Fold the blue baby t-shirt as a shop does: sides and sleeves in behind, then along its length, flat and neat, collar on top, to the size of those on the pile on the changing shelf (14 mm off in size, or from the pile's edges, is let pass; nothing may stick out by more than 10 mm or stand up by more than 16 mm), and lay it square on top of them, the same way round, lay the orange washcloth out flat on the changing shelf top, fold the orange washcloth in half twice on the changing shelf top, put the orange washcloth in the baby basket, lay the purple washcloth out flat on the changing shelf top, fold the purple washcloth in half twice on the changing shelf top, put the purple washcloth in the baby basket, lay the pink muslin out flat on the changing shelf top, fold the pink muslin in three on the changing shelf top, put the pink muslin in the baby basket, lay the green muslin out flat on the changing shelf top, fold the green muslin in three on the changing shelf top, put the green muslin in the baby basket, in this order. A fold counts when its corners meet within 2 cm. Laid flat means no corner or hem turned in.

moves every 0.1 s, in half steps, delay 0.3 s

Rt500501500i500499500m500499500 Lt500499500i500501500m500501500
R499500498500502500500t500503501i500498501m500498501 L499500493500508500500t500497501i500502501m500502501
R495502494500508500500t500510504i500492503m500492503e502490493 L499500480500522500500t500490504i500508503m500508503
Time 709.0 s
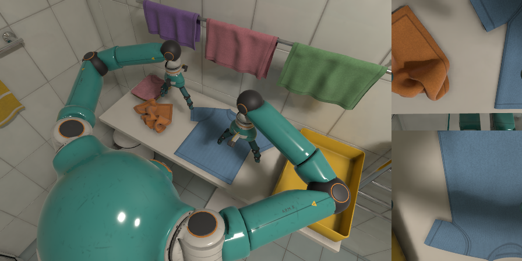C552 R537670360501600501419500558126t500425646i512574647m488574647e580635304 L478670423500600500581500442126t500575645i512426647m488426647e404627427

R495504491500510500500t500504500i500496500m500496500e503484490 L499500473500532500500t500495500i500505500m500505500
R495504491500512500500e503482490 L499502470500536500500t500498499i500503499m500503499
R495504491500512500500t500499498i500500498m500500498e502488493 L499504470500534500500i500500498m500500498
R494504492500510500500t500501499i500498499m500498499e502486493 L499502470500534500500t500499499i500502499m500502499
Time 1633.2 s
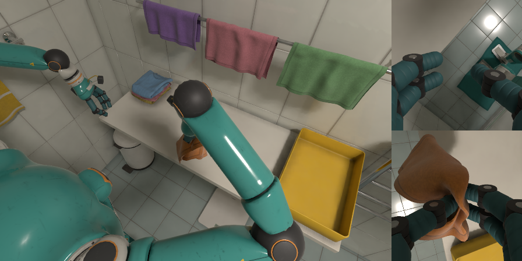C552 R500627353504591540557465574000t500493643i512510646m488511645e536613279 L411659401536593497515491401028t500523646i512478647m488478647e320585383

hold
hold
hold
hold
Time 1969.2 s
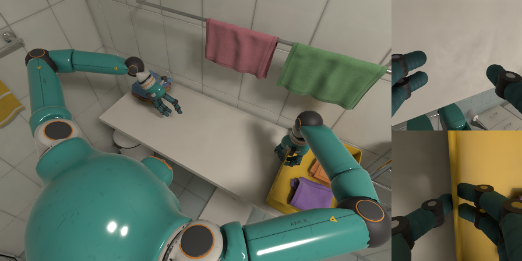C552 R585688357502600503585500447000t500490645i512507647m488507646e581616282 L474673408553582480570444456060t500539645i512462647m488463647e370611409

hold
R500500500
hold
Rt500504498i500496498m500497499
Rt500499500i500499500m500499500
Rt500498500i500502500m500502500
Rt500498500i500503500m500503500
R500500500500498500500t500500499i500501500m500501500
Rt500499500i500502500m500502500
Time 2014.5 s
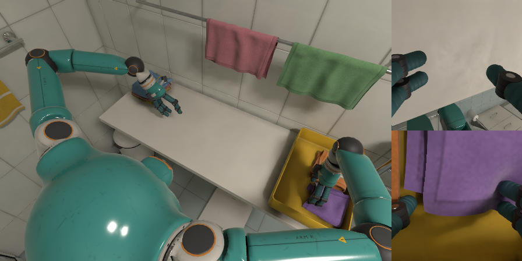C552 R605695330496599488467488406088t500448646i512553647m488554647e583617270 L474673408553582480570444456060t500539645i512462647m488463647e370612409

Ri500499500m500496500
R500500500m500495500
R500496500i500498501m500495501
R498490501i500497501m500495501
R497486502e497486500
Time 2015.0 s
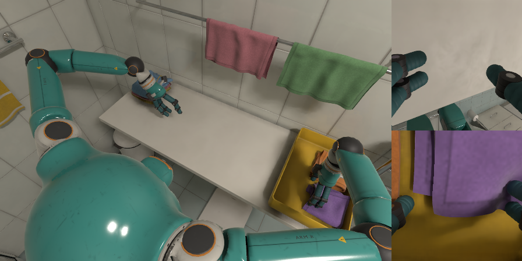C552 R605695330496599488467488406092t500447646i512556646m488556646e582617270 L474673408553582480570444456060t500539645i512462647m488463647e370612409

R497484502i500497500m500498500
R497480502
R496480501m500501500
R497474502m500501500
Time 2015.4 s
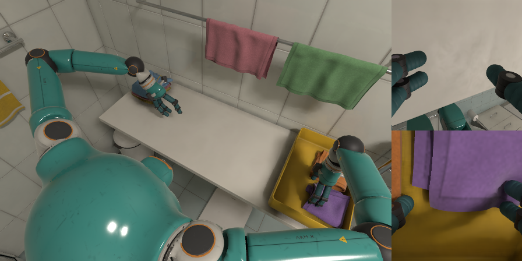C552 R605692330496599489467488406089t500447646i512554647m488552647e582615270 L474673408553582480570444456060t500539645i512462647m488463647e370611409

R496472501
R494474502
R494474505
R490476510
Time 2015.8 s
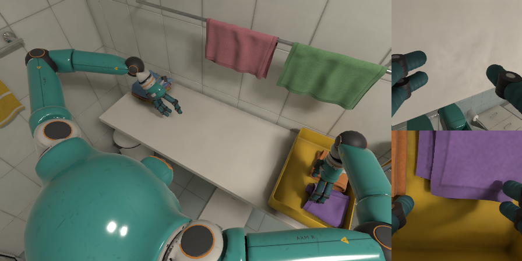C552 R604687331496599489467488406088t500447646i512553647m488552647e582613269 L474673408553582480570444456060t500539645i512462647m488463647e370611409

R484478515
R475480520
R470480526
R465482533
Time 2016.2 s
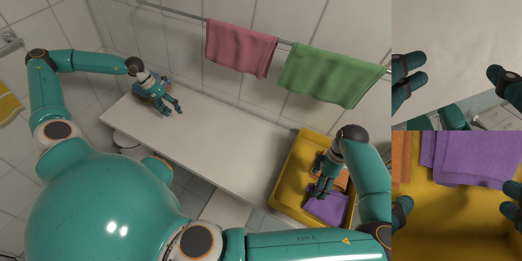C552 R602682333496599489467488406088t500447646i512553647m488552647e582611270 L474673408553582480570444456060t500539645i512462647m488463647e370611409

R465484533
R478490520
hold
hold
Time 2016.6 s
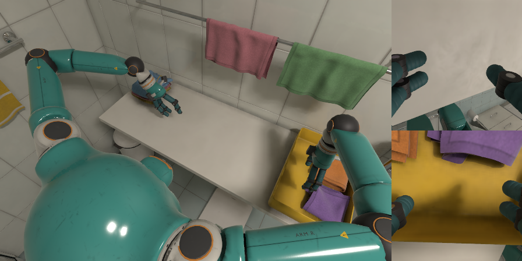C552 R595678339496599489467488406088t500447646i512553647m488552647e581610274 L474673408553582480570444456060t500539645i512462647m488463647e370611409

hold
hold
R507500499498486497500i500499500m500499500
R515502496495472497500t500504500i500496500m500496500
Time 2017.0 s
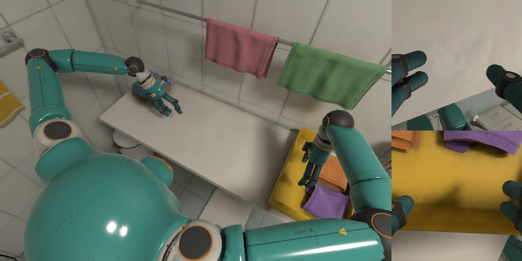C552 R594677340496599489467488406088t500447646i512553647m488552647e581610275 L474673408553582480570444456060t500539645i512462647m488463647e370611409

R516502495495464497500t500502499i500497500m500498500
R516502495495464497500t500503500i500497500m500497500
R515500496495464497500t500501500m500499500
R513502494493464495500t500501500i500497500m500497500
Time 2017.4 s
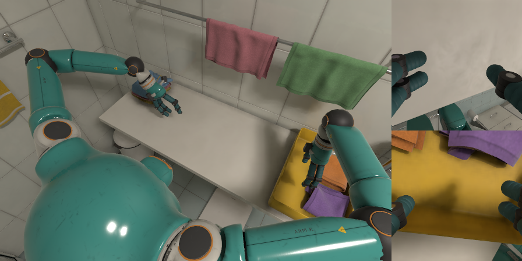C552 R596677339500599486483486402083t500449646i512550647m488550647e581610276 L474673408553582480570444456060t500539645i512462647m488463647e370611409

R513502494495466497500t500501500i500498500m500498500
R513502494495466497500t500502500i500497500m500497500
R512502496495464497500t500506500i500495500m500495500
R512502496493464495500t500499500i500499500m500499500
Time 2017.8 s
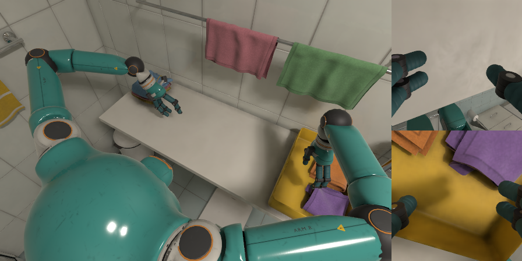C552 R600678338507598482509481402080t500451646i512548647m488548647e581610276 L474673408553582480570444456060t500539645i512462647m488463647e370611409

R512504496493466495500t500503500i500497500m500497500e498492501
R512504496495466497500t500501500i500499500m500499500
R512502496495464497500t500501500i500498500m500498500
R511504494493464498500t500505500i500495500m500495500
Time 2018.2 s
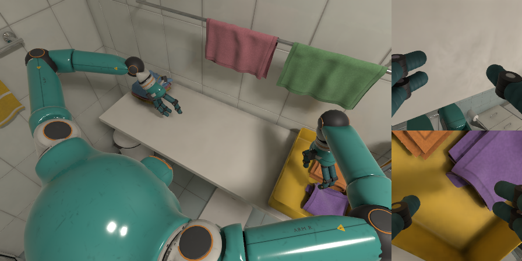C552 R602678337513597480531477408075t500453646i512545647m488545647e581610276 L474673408553582480570444456060t500539645i512462647m488463647e370611409

R509504495495464497500t500501500i500499500m500499500
R509504495495464497500t500505500i500496500m500496500
R509504495495466497500t500501500i500499500m500499500
R509506495495466497500t500502500
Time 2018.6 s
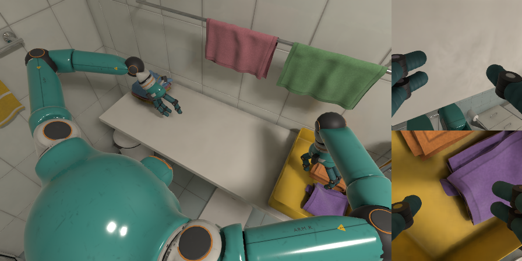C552 R605679336521596481556472422068t500457646i512541647m488541647e581609275 L474673408553582480570444456060t500539645i512462647m488463647e370611409

R509506495495464497500
R509506495495464497500
R508506494495466497500t500504500i500497500m500497500
R508508494495466497500t500503500
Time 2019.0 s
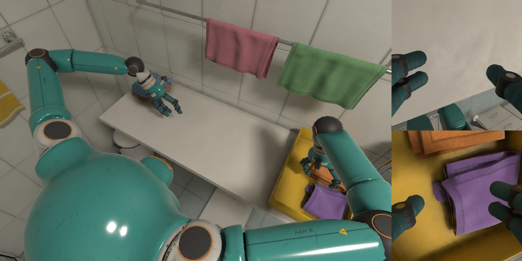C552 R607680335528594483573467441065t500458646i512540647m488540647e581609273 L474673408553582480570444456060t500539645i512462647m488463647e370611409

R508508497495464497500t500503500i500497500m500497500
R506510495495466497500t500501500i500499500m500499500
R506518495496480498500
R506528495
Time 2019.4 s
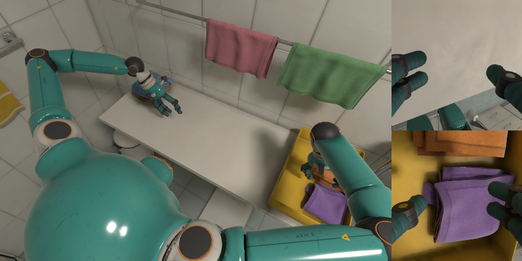C552 R609681334535593487586463464059t500461646i512538647m488538647e581609270 L474673408553582480570444456060t500539645i512462647m488463647e370611409

R508536497
R506536498
R503530498
R502520499
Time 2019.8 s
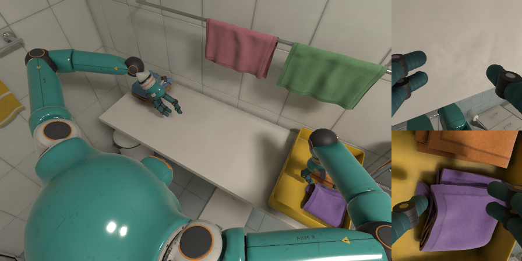C552 R610687333536592488588462472059t500462646i512538647m488538647e582611269 L474673408553582480570444456060t500539645i512462647m488463647e370611409

R502514499
R502512499
R502510499e500496503
R500506500t500499500
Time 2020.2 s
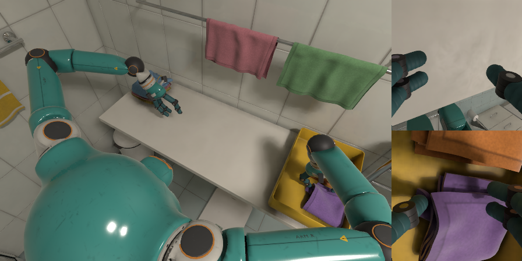C552 R611692333536592489588462472059t500462646i512538647m488538647e582614270 L474673408553582480570444456060t500539645i512462647m488463647e370611409

hold
hold
R504504499t500498500
R509502498
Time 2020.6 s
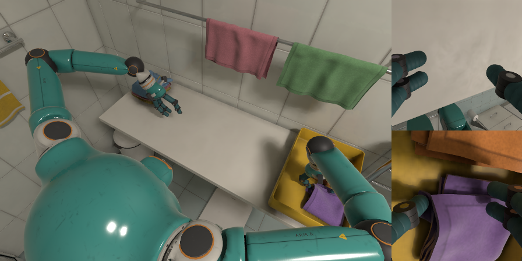C552 R611693333536593489588462472058t500463646i512538647m488538647e582613270 L474673408553582480570444456060t500539645i512462647m488463647e370611409

R512502498t500498500
R512504498
R510504500
R510502500
R512502498
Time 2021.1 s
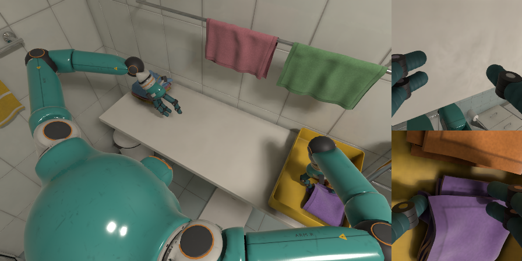C552 R613693332536593489588462472059t500461645i512538647m488538647e582613270 L474673408553582480570444456060t500539645i512462647m488463647e370611409

R512504498
R512504498
R509502498
R512504498
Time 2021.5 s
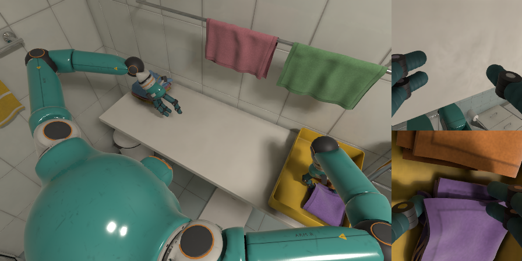C552 R615693332536593489588462472060t500461645i512538647m488538647e582613270 L474673408553582480570444456060t500539645i512462647m488463647e370611409

R512504498
R512502498
R512504498
R512504498
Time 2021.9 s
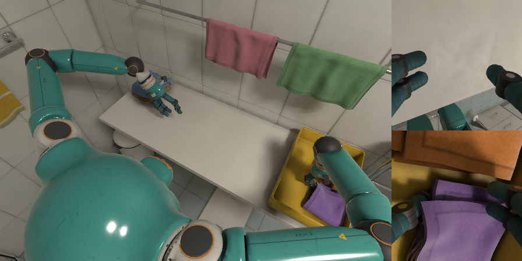C552 R617693332536593489588462472060t500461645i512538647m488538647e582614270 L474673408553582480570444456060t500539645i512462647m488463647e370611409

R510504500
hold
hold
Rt500500501
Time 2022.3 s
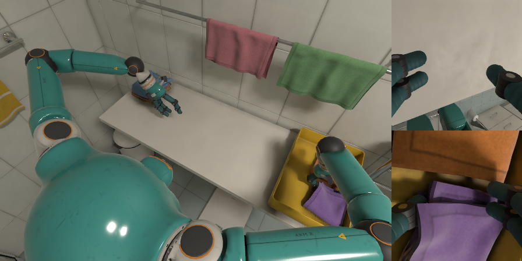C552 R619693332536593489588462472060t500461645i512538647m488538647e582614270 L474673408553582480570444456060t500539645i512462647m488463647e370611409

hold
R502502499
R502500499
R502498499
R500496500t500499500
R500494500
R497494502
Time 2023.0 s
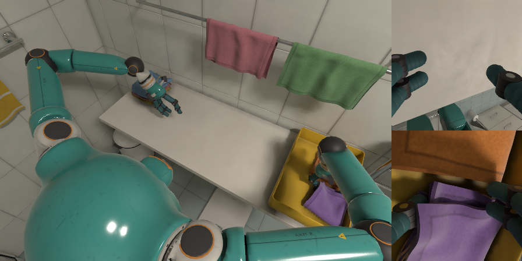C552 R619692332536593489588462472059t500461646i512538647m488538647e582614270 L474673408553582480570444456060t500539645i512462647m488463647e370611409

R492496506
R486498508t500501500
R483498511
R483498511
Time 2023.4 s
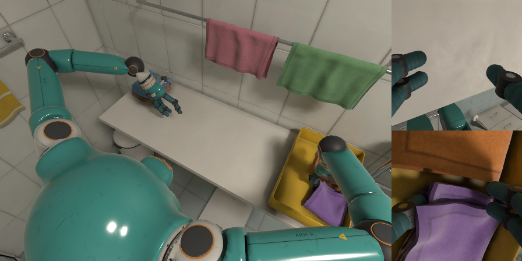C552 R619691332536593489588462472060t500461646i512538647m488538647e582613270 L474673408553582480570444456060t500539645i512462647m488463647e370611409

R485496510
R486492508
R489486506
R491480505
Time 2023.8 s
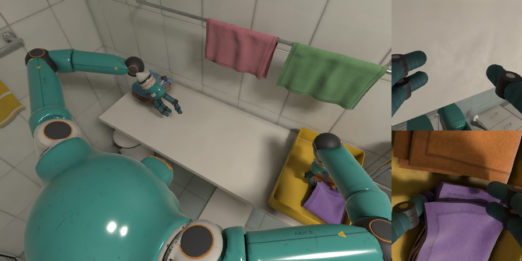C552 R615691334536592489588462472059t500461646i512538647m488538647e582613272 L474673408553582480570444456060t500539645i512462647m488463647e370611409

R491472505
R491470505
R492470503
R492476506
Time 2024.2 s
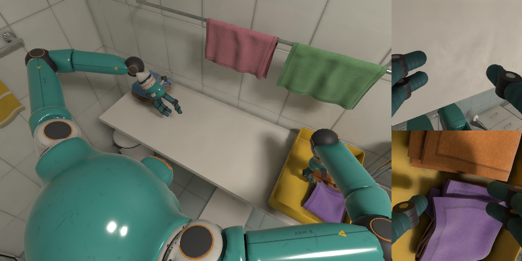C552 R613686336536592489588462472059t500461646i512538647m488538647e582612272 L474673408553582480570444456060t500539645i512462647m488463647e370611409

R492480506500498500500t500500499
R491488507497486502500
R489494506494472505500t500499500i500501500m500501500
R489496506492466506500
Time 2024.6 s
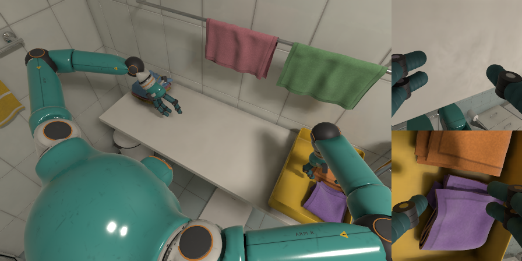C552 R611681337536592489588462472059t500462646i512538647m488538647e581610272 L474673408553582480570444456060t500539645i512462647m488463647e370611409

R489496506492466506500
R489496506492466506500
R489496506492466506500
R489496506493468508500
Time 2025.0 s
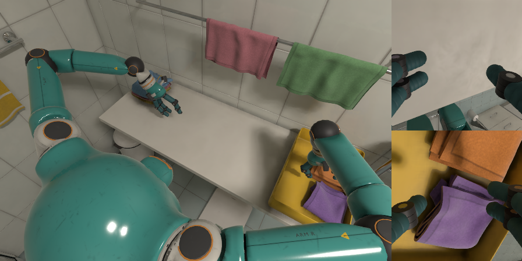C552 R609680338535594492594465495061t500461646i512538647m488538647e581609271 L474673408553582480570444456060t500539645i512462647m488463647e370611409

R487496506493468508500t500499500i500501500m500501500
R487496506492466506500e498490501
R488498507492466506500
R488498507492466506500
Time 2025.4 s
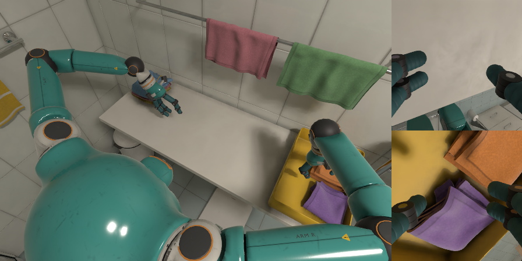C552 R606679340531595495593471520061t500460646i512539647m488539647e581609271 L474673408553582480570444456060t500539645i512462647m488463647e370611409

R486498508492466506500t500499500i500501500m500501500
R485498507493466508500
R485498507493468508500t500499500i500501500m500501500
R485498507492468506500
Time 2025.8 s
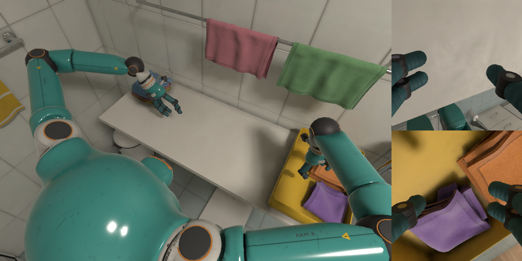C552 R604679341528596496588476542062t500460646i512539647m488539647e581607271 L474673408553582480570444456060t500539645i512462647m488463647e370611409

R486498508492466506500t500499500i500501500m500501500
R486498508492466506500
R483500508492466506500t500499500i500501500m500501500
R483500508492466506500
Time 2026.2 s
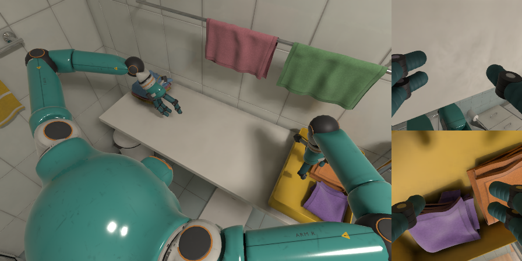C552 R600678343523597497573484566064t500459646i512540646m488540646e581608272 L474673408553582480570444456060t500539645i512462647m488463647e370611409

R486500508492468506500
R491500505497482505500
hold
R500500500500500500500
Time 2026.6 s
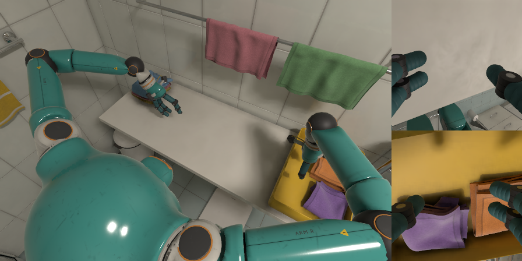C552 R597678345519598497555492583065t500458646i512540646m488540646e581608274 L474673408553582480570444456060t500539645i512462647m488463647e370611409

hold
R502500499500502500500t500501500i500499500m500499500
R505500496503516500500
R507498492503530500500
R508498491504538502500t500504500i500497500m500497500
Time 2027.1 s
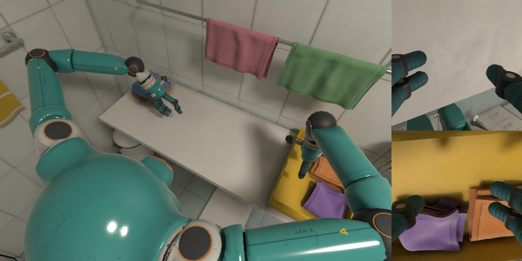C552 R596678345518598497554493584065t500458646i512540646m488540646e581608274 L474673408553582480570444456060t500539645i512462647m488463647e370611409

R508498494504538502500t500502500i500498500m500498500
R508498494504538502500t500504500i500497500m500497500e499492498
R507498492504538502500t500501500i500499500m500499500
R508496491504538502500i500499500m500499500
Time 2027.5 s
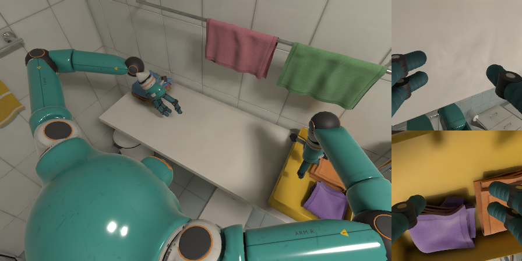C552 R598678343516599495573491568060t500461646i512538647m488538647e581608273 L474673408553582480570444456060t500539645i512462647m488463647e370611409

R508498491504538502500t500501500
R509500493506536501500t500504499i500497500m500497500
R508500494504536499500t500502500i500498500m500498500
R508498494503538500500t500504500i500497500m500497500
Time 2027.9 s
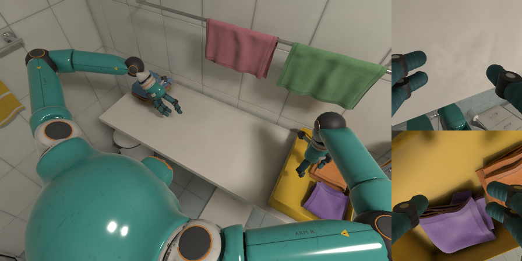C552 R599677342514599494589490544058t500462646i512537647m488537647e581607272 L474673408553582480570444456060t500539645i512462647m488463647e370612409

R508498494504538502500t500500501i500499500m500499500
R508498494504538502500t500499500i500499500m500499500
R508500491504538502500t500501500
R509500493504538502500t500501500i500498500m500498500
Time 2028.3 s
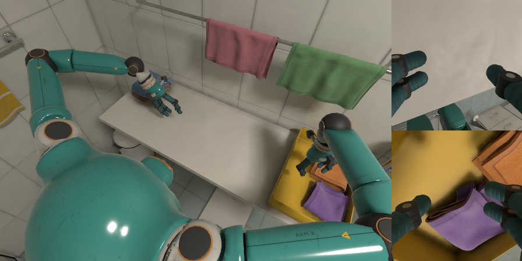C552 R601677340512599494598489518052t500466646i512535647m488535647e581607272 L474673408553582480570444456060t500539645i512462647m488463647e370612409

R508500494504538502500t500502500i500497500m500497500
R506500495504536502500t500504500
R508500494506536501500t500502500i500498500m500498500
R508500494506538501500t500504499i500497499m500497499
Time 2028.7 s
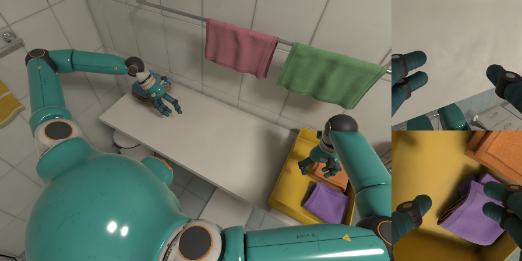C552 R603677339509599494599490489050t500466646i512533647m488533647e581608270 L474673408553582480570444456060t500539645i512462647m488463647e370612409

R508500494504538502500t500501500i500499500m500499500
R508500494504538502500i500498500m500498500e499496496
R508500494503538500500i500501500m500501500e498490497
R508498497502536499500t500504499i500498500m500498500e498494501
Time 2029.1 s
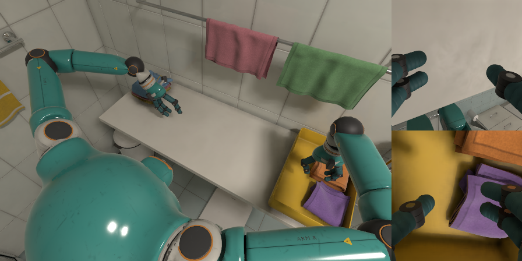C552 R604677338507600496593492465044t500470645i512531646m488531646e581608269 L474673408553582480570444456060t500539645i512462647m488463647e370612409

R508500497500536500500t500501500i500498500m500498500
R509502495498538501500t500503499i500497500m500497500
R508502494497538500500t500500501
R509502495497538500500t500503500i500498500m500498500
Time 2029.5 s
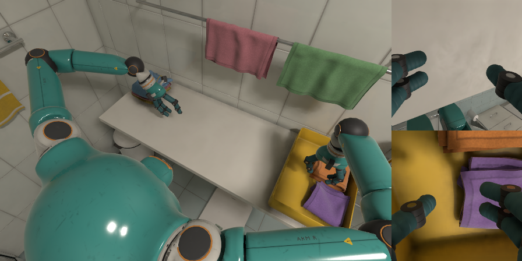C552 R605677337506600496580492440042t500471645i512530646m488530646e581607269 L474673408553582480570444456060t500539645i512462647m488463647e370611409

R509500495497538500500t500501500
R509502495497538500500t500503499i500497500m500497500
R509502495497538500500t500501500i500501500m500501500
R509502495498538501500t500503500i500498500m500498500
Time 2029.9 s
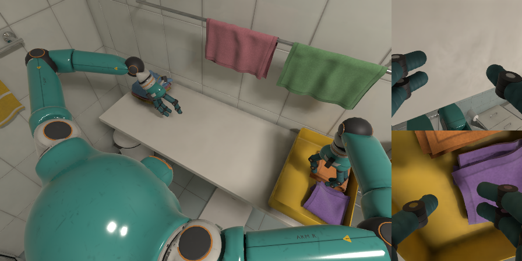C552 R608677335504600492557491418037t500473645i512527646m488527646e581607270 L474673408553582480570444456060t500539645i512462647m488463647e370611409

R510502497498538501500t500499500i500501500m500501500
R510502497497536500500t500502500i500497500m500497500
R510502497497536500500t500500501
R508502497497538500500t500503500i500498500m500498500
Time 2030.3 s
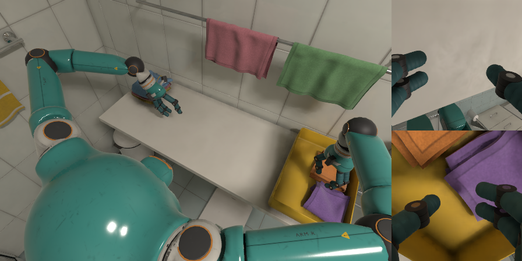C552 R609677334502600490531490406034t500475645i512526646m488526646e581608272 L474673408553582480570444456060t500539645i512462647m488463647e370611409

R508502497497538500500t500501500i500498500m500498500
R508504497497538500500t500503499
R509504498497538500500t500501500i500498500m500498500
R509504498497538500500t500503500e499496511
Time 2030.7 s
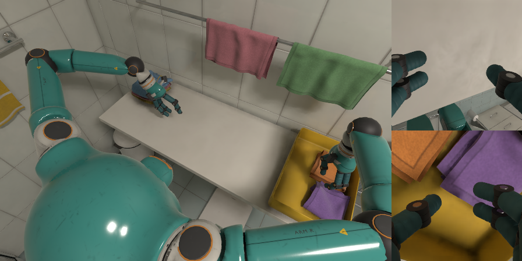C552 R611678333499599488504488401030t500476645i512524646m488524646e581609274 L474673408553582480570444456060t500539645i512462647m488463647e370611409

R506504498500536500500t500500501i500498500m500498500
R506504498500538500500t500503500i500498500m500498500
R506504498497538500500t500500501
R506504498497538500500t500499500
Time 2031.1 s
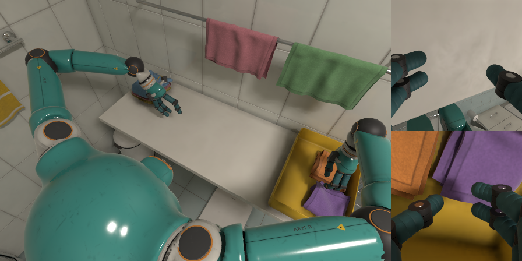C552 R613679333496599487479487403027t500479645i512522646m488522646e581609275 L474673408553582480570444456060t500539645i512462647m488463647e370611409

R503506498497538500500t500500499i500501500m500501500
R503506498497538500500t500501499i500499500m500499500
R502508499498534501500t500501500
R500516500498522501500
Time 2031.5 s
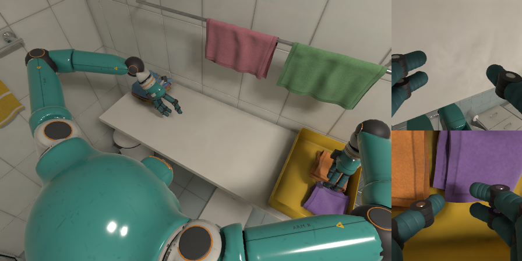C552 R614680332493599488449486415025t500479646i512521646m488521646e581610276 L474673408553582480570444456060t500539645i512462647m488463647e370611409

R501526502
R500534500
R500534500
R500528500
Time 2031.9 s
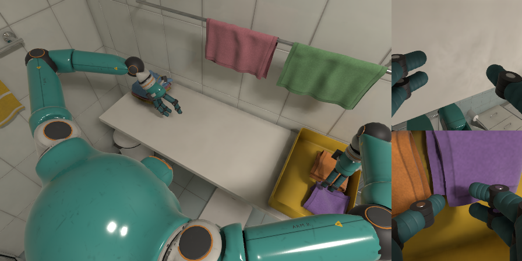C552 R614683332490599488436484425023t500480645i512520646m488520646e581612277 L474673408553582480570444456060t500539645i512462647m488463647e370611409

R500520500
R500518500
R500514500
R500510500
